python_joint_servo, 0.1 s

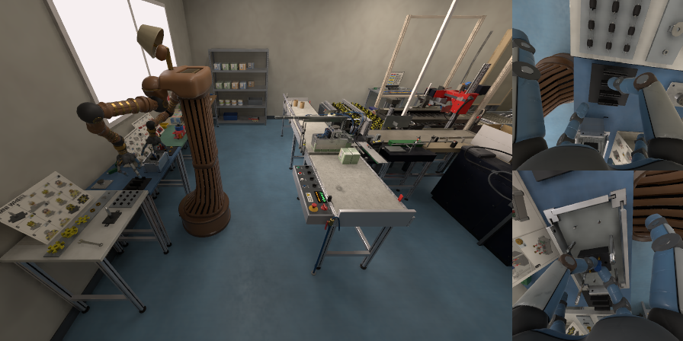R joints 45 52 -120 131 36 -92 -31, 386 -18 147, 12 8 -99, -56 83 0, 8, tips 0 -14 178, 116 0 177, 0 14 178, -116 0 177. L joints 71 102 -138 135 61 -48 -58, 387 388 198, 0 0 -100, 61 79 0, 59, tips 0 40 179, 140 0 163, 0 -39 179, -145 0 159. Torso joints 547. Base. Camera -602 1650 1101, -1 -82 -58, -100 1 0
right.servo_j([0.794, 0.903, -2.089, 2.283, 0.629, -1.606, -0.547])
right.gripper.move(0.008)
right.move_thumb(0.000, -0.014, 0.178)
right.move_index(0.116, 0.000, 0.177)
right.move_middle(0.000, 0.014, 0.178)
right.move_ring(-0.116, 0.000, 0.177)
left.servo_j([1.243, 1.788, -2.410, 2.363, 1.058, -0.845, -1.011])
left.gripper.move(0.059)
left.move_thumb(0.000, 0.040, 0.179)
left.move_index(0.140, 0.000, 0.163)
left.move_middle(0.000, -0.039, 0.179)
left.move_ring(-0.145, 0.000, 0.159)
torso.move(0.547)
base.move(0.000, 0.000, 0.000)

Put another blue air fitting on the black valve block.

right.servo_j([0.795, 0.902, -2.094, 2.280, 0.626, -1.601, -0.548])
right.gripper.move(0.000)
right.move_thumb(0.000, 0.012, 0.161)
right.move_middle(0.000, -0.022, 0.150)
right.move_ring(-0.115, 0.000, 0.177)
left.move_thumb(0.000, 0.039, 0.179)
left.move_index(0.146, 0.000, 0.157)
left.move_ring(-0.146, 0.000, 0.158)
